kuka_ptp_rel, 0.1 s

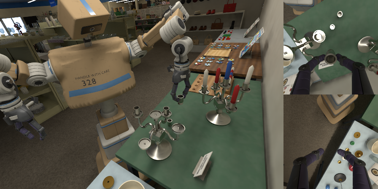R joints 145 52 -123 133 -77 31 115, 288 -325 261, 0 0 -100, 62 78 0, 36, tips 0 -27 146, 0 26 146. L joints 133 30 -126 96 -74 33 64, 415 293 262, -1 0 -100, -9 100 1, 23, tips 0 20 146, 0 -20 146. Torso joints 483. Base. Camera 833 -77 637, -78 33 -53, 45 88 -12

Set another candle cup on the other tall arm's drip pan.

L: PTP_REL {A1 -0.77, A2 -2.19, A3 0.21, A4 -3.25, A5 -0.53, A6 0.84, A7 2.73}
L: GRIP(8.7)
